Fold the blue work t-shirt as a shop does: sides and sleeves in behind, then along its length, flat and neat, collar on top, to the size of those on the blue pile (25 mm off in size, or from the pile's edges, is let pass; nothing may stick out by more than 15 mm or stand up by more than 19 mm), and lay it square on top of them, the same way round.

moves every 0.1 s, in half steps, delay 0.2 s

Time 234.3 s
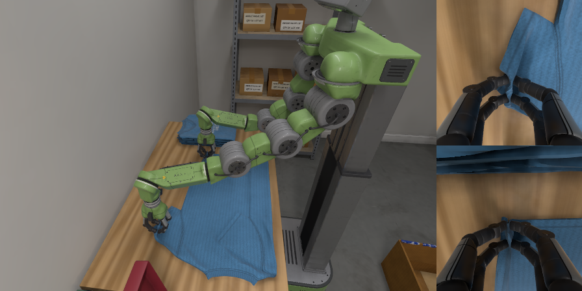C536 R483711519500600500599500488000t519491645i518506643m482508644r482492644e560655518 L439709401500600501599500488001t519510644i518493643m482492644r482508644e514630411

R508486499t500521488i500473483m500470482 L524460499
R510484500500500503500r500531481 L528460497500500503500
R513484500502500504500 L534458497499500504500
R516486500501500506500 L542456496501500506500
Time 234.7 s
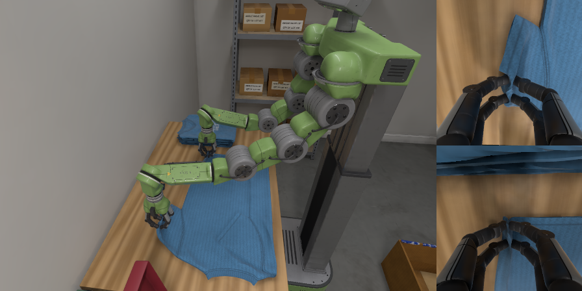C536 R484709519500600500599500488000t519491645i518506643m482508644r482492644e561655518 L442702400499600500599501488000t519509644i518493643m482492644r482508644e519634411

R516484500501500508500 L545456495502500507500
R517484498501500508500 L547458497502500507500
R517486498501500508500 L544460497502500507500
R516486500501500508500 L541462497502500507500
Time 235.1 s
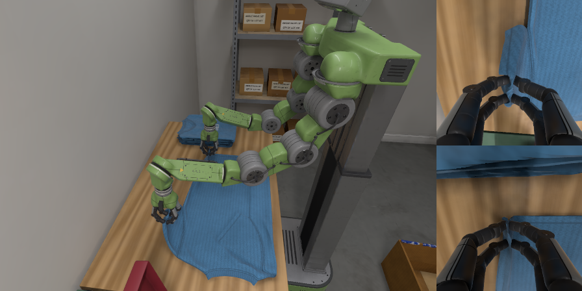C536 R486705519495600501599505488000t519491645i518505643m482508644r482492644e566657518 L450692399494600501599506488000t519509644i518493643m482492644r482508644e530641411

R516486500501500508500t500522488 L539462496501500506500
R513486500501500508500 L539462496499500507500
R513486500501500508500 L539462496501500508500
R516486500501498508500 L541460494502500507500
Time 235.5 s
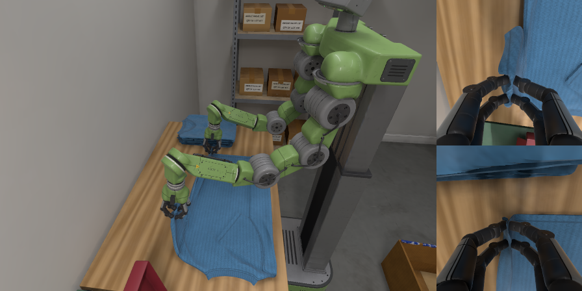C536 R490702518489599501599511488000t519491645i518505643m482508644r482492645e572659518 L459683398487599502599513488001t519509644i518493643m482492644r482508644e540644412

R517486498502500510500 L542460496502500507500e533504501
R517486498502500510500 L545464495502500507500e536508501
R517488498501500508500i500473484 L548468495502500507500
R517490498501500508500m500470482 L551474495501500508500
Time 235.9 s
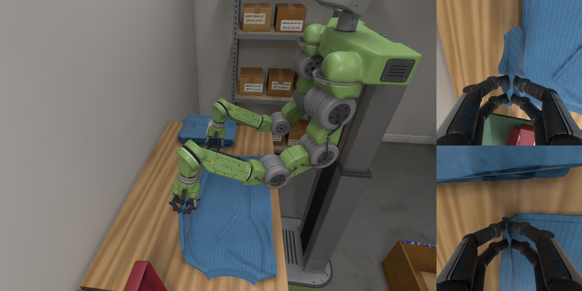C536 R492699518482598503598519488000t519491646i518505642m482508644r482492645e578660518 L468675397480598502597520489001t519509644i518493643m482492644r482508644e549645412

R520494498501500508500t499523487 L553480495501500508500
R521496499500500510500r500532480 L555488493502500507500
R521498499500500510500i500473483m500469481 L556498494502500507500
R520502498501500508500 L553508495501500508500
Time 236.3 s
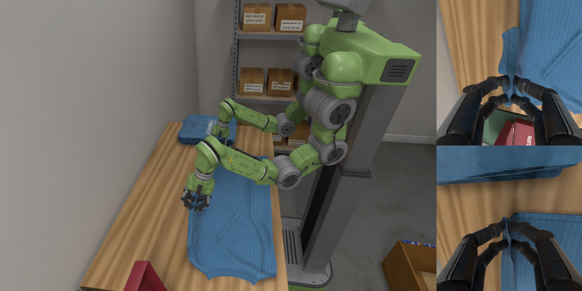C536 R496697518475597504596525489000t519490646i518504643m482507644r482492645e584662517 L479669396473596503596527489001t519509644i518493643m482492644r482508644e559647413

R517502498501500508500 L552514493501500508500
R517506498501500508500 L551520495502500507500
R517506498502500510500 L548528495502500507500
R517508498502500510500 L545530495501500508500i500528483
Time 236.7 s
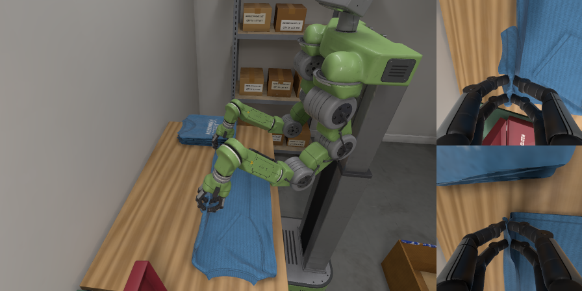C536 R499697517468595504594532488000t518490646i518504643m482507644r482491645e592663518 L490670395467594504594533489001t519509644i518493644m482492644r482508644e572651416

R517508498501500508500r500533480e520500501 L542532496501500508500m500530482e551530523
R516508500501500508500t501524486 L542534496501500508500
R514508499501500511500 L539532496501500508500
R516510500501500511500 L539530496501500508500
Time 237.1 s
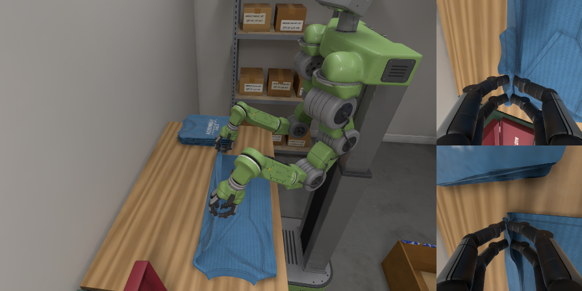C536 R503699517463593505592538489000t518490646i518504643m482507644r482491645e599664518 L500676394461592505591539490001t519509644i518493644m482492644r482508644e584657420

R516508500500498510500r500533479 L541532494501500508500t500480489
R514508499501500508500 L542532496501500508500
R514510499501500508500 L542532496501500508500
R514508499501500508500 L539532496501500508500
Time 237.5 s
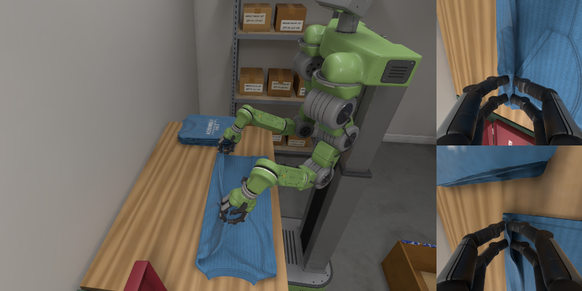C536 R505700517455589505589545490000t518490646i518504643m482507644r482492645e607665518 L508684393455589506588545490000t519509644i518492644m482492644r482508644e595660427

R514508499501500508500 L537530496501500508500m500530481
R513508500501500508500 L534530497499500507500
R511508499501500506500 L531532497499498504500
R510510498500500503500 L527530496500498503500
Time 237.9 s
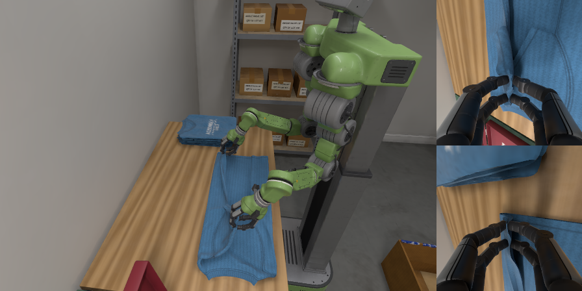C536 R508703516449586506585551490000t518490646i518504643m482507644r482492645e616664520 L518691392449586507585552490000t519509644i518492644m482492644r482508644e604659439

R506508499 L521528496
R506508499 L515526497
R506506499 L514526499
R506506499 L511522499
